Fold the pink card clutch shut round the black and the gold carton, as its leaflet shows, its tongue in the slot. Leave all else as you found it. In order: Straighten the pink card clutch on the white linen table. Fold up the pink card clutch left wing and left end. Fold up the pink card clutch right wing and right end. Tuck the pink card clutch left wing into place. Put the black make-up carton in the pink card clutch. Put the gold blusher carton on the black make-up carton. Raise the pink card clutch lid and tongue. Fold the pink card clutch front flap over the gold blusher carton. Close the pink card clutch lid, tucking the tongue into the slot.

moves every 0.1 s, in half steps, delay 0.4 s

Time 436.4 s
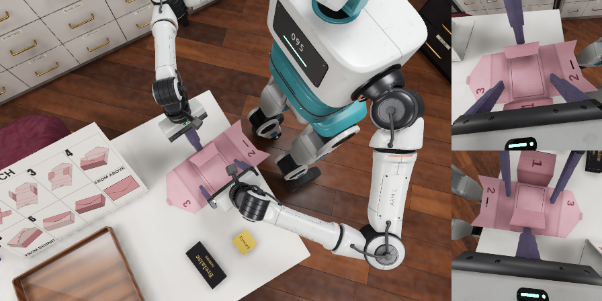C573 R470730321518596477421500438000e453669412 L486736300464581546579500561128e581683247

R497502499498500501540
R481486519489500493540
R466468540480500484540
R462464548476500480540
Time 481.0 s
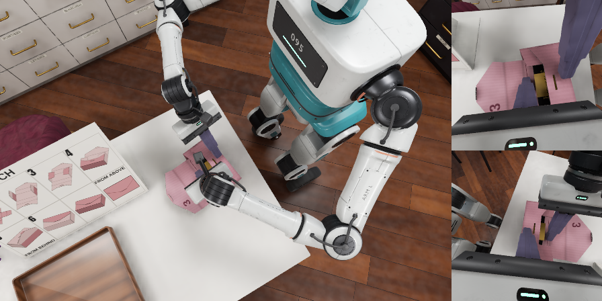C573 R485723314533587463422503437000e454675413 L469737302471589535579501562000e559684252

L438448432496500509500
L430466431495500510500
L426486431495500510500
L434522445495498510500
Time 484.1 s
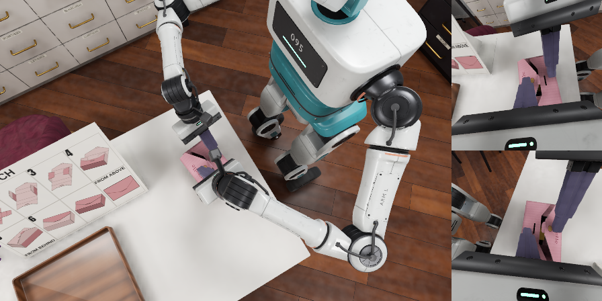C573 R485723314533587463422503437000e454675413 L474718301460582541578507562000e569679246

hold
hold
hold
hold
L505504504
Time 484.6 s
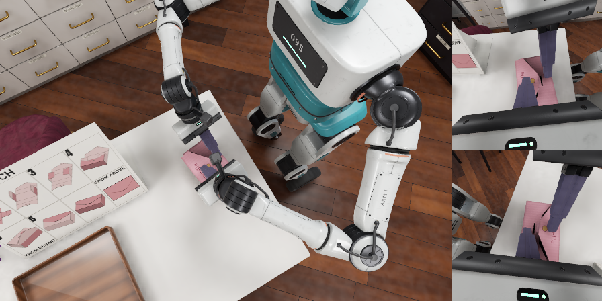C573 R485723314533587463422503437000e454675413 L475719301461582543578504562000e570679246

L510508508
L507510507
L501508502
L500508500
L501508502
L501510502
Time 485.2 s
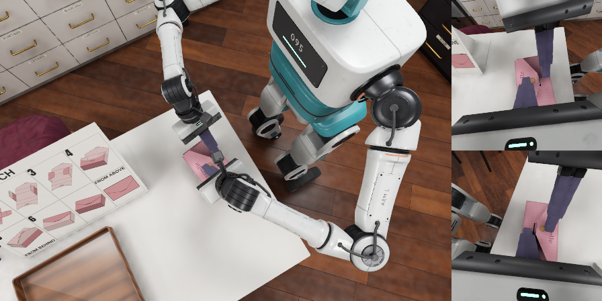C573 R485723314533587463422503437000e454675413 L476720302461582543578504562000e571680246

R501506502 L501512502
L500512500
L500512500
hold
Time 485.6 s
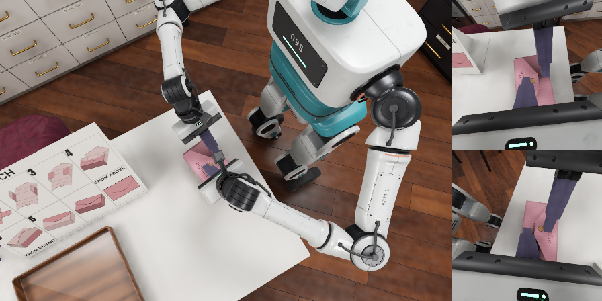C573 R485723314533587463422503437000e454675413 L477722303461582543578504562000e571680246

hold
L500508500501500497500
hold
hold
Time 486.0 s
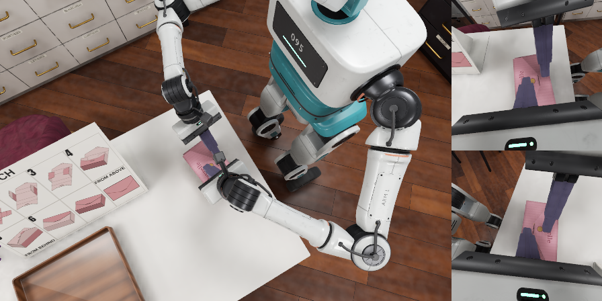C573 R485723314533587463422503438000e454675413 L477723303461581543578504562000e572681246

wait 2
R499488503 L501492497
R497470507499500498500 L506474494
R489452516496500498500 L516452480
R477448531496500498540 L531444466500500500540
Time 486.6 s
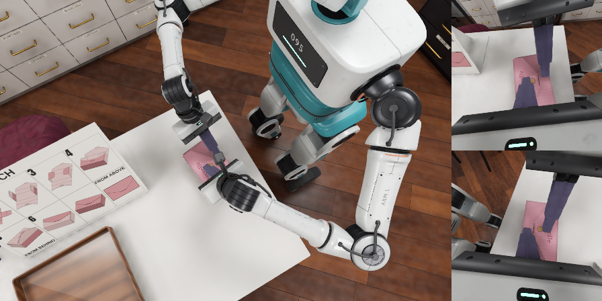C573 R485723314533587462422503438000e454675413 L477723303462581544578504562000e572681246

R463454547496500498540 L546454452501500497540
R453468560496500498540 L557470440501500497540
R450476567494500499540 L561476436502500499540
R449478570494500499540 L563478434503502498540
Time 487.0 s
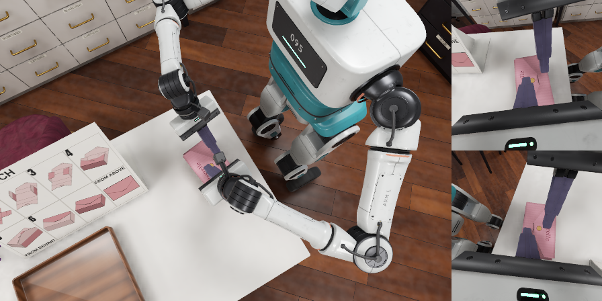C573 R484718316534586462422503438000e453673415 L479718301462582543578503562000e573678245

R450480567496500498540e507482571 L561480436502502496540
R451482561496500498540 L558482438501500497540
R459484552497500499538 L550484447501500497538
R471488540 L538488462
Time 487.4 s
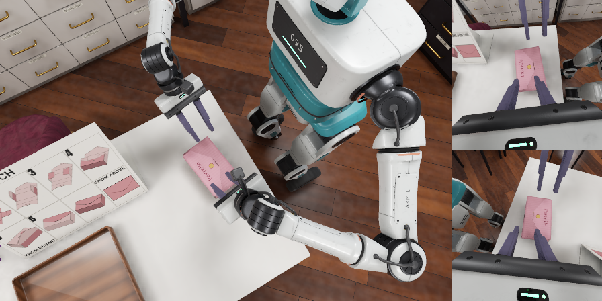C573 R474709328534584458422501438050e452669429 L490709288462582544578502563050e587671242

R482494521 L519494478
hold
R500500500500500500500 L500502500500500500500
hold
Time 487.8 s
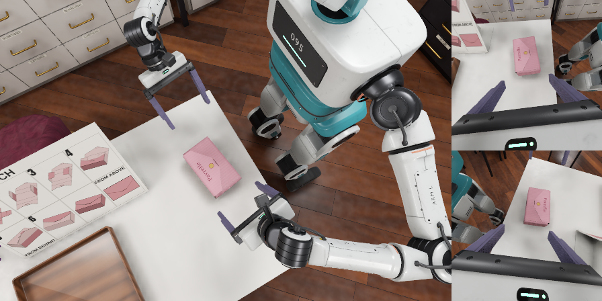C573 R464705341535582455422500438128e454666444 L503705275464582545578500562128e601663241

hold
L500500500
hold
hold
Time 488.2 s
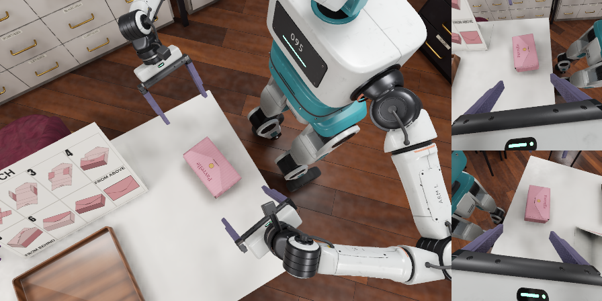C573 R462704344535582455422500438128e455666446 L505704272464582545578500562128e603661242

hold
hold
hold
hold
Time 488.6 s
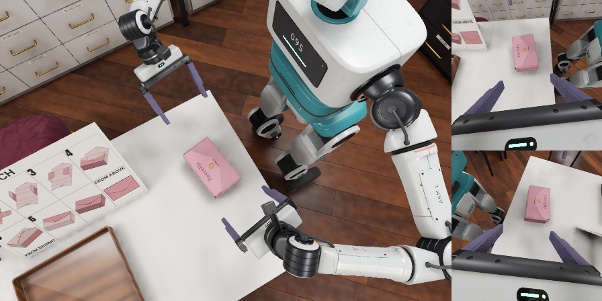C573 R462704344535582455422500438128e455666446 L505704272464582545578500562128e603661242

hold
hold
hold
hold
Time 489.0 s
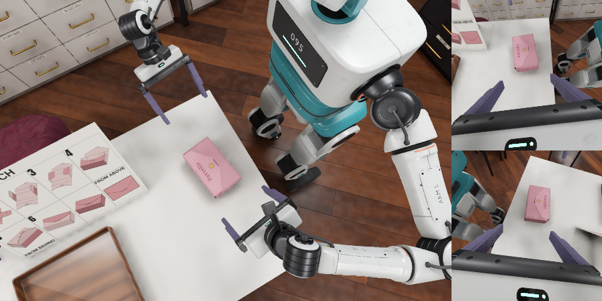C573 R462704344535582455422500438128e455666446 L505704272464582545578500562128e603661242

done
